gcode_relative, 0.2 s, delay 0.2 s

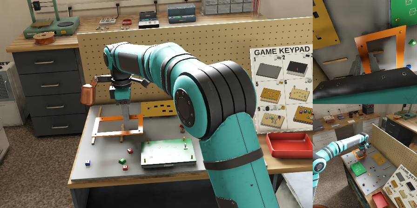R 934 3 819, 0 0 -100, -92 38 0, 24. Base. Camera -30 287 1412, 81 -34 -49, -42 -91 -6

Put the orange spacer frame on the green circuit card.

G91 G1 X-27.1 Y-17.1 Z1.4 A0.0 B0.0 C0.0 S0.0
